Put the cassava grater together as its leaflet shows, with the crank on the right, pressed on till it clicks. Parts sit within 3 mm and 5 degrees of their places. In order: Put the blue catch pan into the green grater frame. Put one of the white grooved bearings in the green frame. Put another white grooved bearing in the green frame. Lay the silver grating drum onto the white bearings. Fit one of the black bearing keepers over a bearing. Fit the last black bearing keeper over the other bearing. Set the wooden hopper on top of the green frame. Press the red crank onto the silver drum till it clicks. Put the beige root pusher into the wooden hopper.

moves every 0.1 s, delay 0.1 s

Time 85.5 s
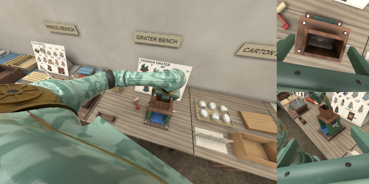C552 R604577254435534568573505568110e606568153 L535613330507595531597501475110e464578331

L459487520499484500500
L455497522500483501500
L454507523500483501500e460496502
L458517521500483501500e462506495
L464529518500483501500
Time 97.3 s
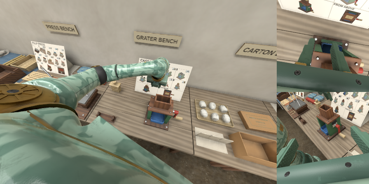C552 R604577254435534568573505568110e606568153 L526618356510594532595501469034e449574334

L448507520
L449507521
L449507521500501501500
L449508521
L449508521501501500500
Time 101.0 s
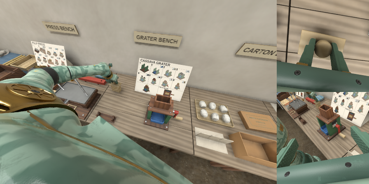C552 R604577254435534568573505568110e606568153 L449646390511594533594501466031e402566321

L521467468501500498500
L525465464501499498500
L527464465501499498500
L528463467501499497500
L528462469501499497500
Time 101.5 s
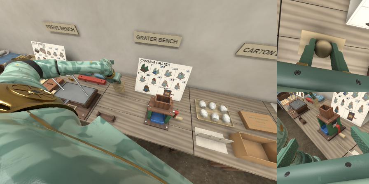C552 R604577254435534568573505568110e606568153 L461628374513592536595499468031e395555319

L530461471501499498500
L531460474502499498500
L532459477502500498500
L532459479501500498500
L534458481501499497500
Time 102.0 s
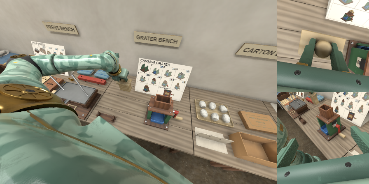C552 R604577254435534568573505568110e606568153 L477607360516590540595497469031e397554321

L536460482502499497500
L539464479502499498500
L541469475502499498500
L543476472501499498500
L544483468501499498500
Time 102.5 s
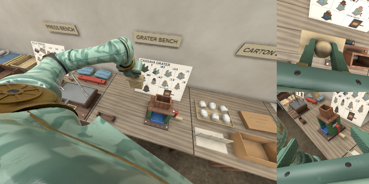C552 R604577254435534568573505568110e606568153 L497588348519588543595494471031e415558332

L544490466502500497500
L542496466502500497500
L533501471
L524504478500499499500
L512503488
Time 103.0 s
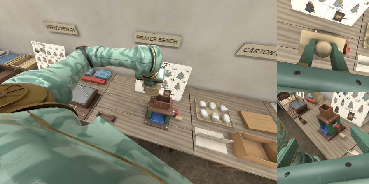C552 R604577254435534568573505568110e606568153 L518586332521586546596492472031e443555341

hold
hold
hold
L509499497
L518500495500501500500
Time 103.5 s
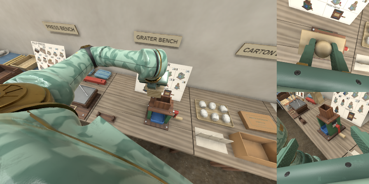C552 R604577254435534568573505568110e606568153 L521586330522586546596491472031e448555341

L526500493499501500500
L528501492
L523504493499501500500e524508495
L515507495
L507509498
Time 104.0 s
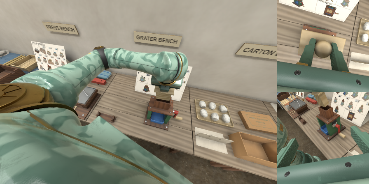C552 R604577254435534568573505568110e606568153 L533588327521587544595491471031e461556340

L501508499
L498504498
L496501498
L497502500499500500500
L499504502497500501500
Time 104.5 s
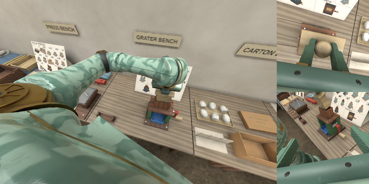C552 R604577254435534568573505568110e606568153 L534591326522587544595491471031e462560339

L502506504496500503500
L504508504496499505500
L505509504497499506500
L504509503497500505500
L504509503497500504500
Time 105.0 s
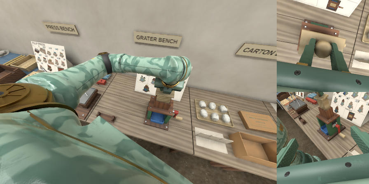C552 R604577254435534568573505568110e606568153 L535596328515591538596496472031e463561338

L504511503497500504500
L504514502497500504500
L503515502498500503500
L501516501
L500517499e499518493
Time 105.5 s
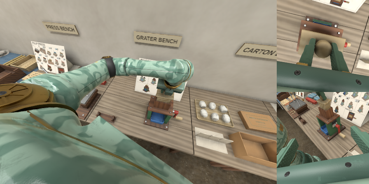C552 R604577254435534568573505568110e606568153 L538603329508594533596501472031e466565337

L499517499
L500516499
L500513500
L499509499
L499504500
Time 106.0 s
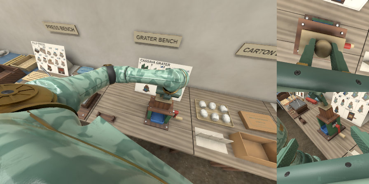C552 R604577254435534568573505568110e606568153 L538612329509594533596501472031e465572333

hold
hold
hold
L500500500500500500519
hold
hold
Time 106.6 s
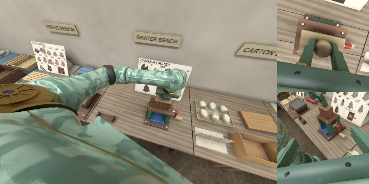C552 R604577254435534568573505568110e606568153 L538612329508594533596501472046e465573333

hold
L499494500
L498484500
L490477499
L476476499
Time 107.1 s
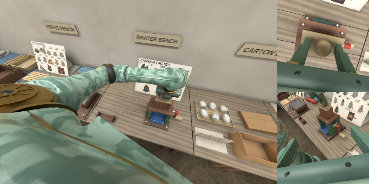C552 R604577254435534568573505568110e606568153 L537609329509594534596501472050e465571334

L461480499
L451486499
L447490499e453490504
L447491499
L453493499
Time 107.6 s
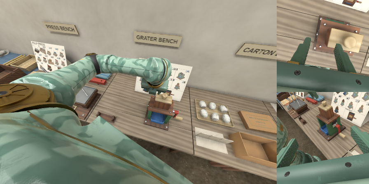C552 R604577254435534568573505568110e606568153 L517600329509594534596501472050e447562339

L462495499
L475496499
L489498499
hold
hold
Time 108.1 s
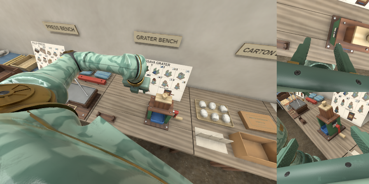C552 R604577254435534568573505568110e606568153 L500597328509594533596501472050e430559338

hold
hold
hold
hold
hold
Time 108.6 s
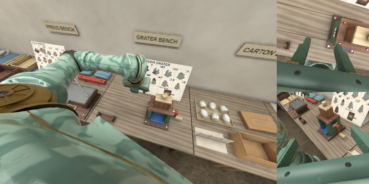C552 R604577254435534568573505568110e606568153 L500597328508594533596501472050e430559338

hold
hold
hold
hold
hold
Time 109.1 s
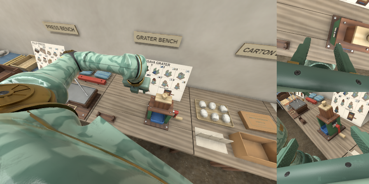C552 R604577254435534568573505568110e606568153 L500597328508594533596501472050e430559338

done
